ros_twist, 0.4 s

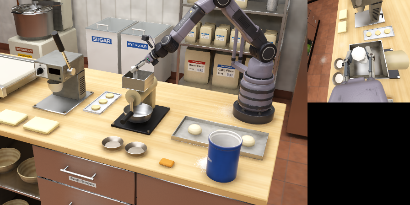R 585 -133 1183, 61 -47 -64, -61 -79 -1, 36. Camera 1126 1331 1801, -36 -82 -45, -92 39 2

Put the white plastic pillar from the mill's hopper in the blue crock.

twist: {linear: {x: -0.004, y: 0.002, z: 0.094}, angular: {x: 0.00, y: 0.00, z: 0.00}}
gripper: {position: 0.000}
